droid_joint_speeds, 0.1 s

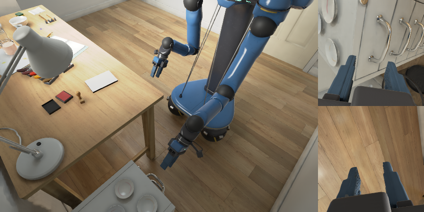R joints 2 -18 145 0 -97 -83, 389 -224 104, 50 -1 -87, 86 -14 50, 38. L joints 6 34 75 4 -61 -96, 788 271 132, 74 1 -67, -67 -1 -74, 47. Torso joints 346. Camera 1037 473 924, -45 -46 -77, -71 70 0

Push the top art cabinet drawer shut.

[0.00, 0.00, 0.00, 0.00, 0.00, 0.00, 0.60, 0.00, 0.00, 0.00, 0.00, 0.00, 0.00, 0.50, 0.000]
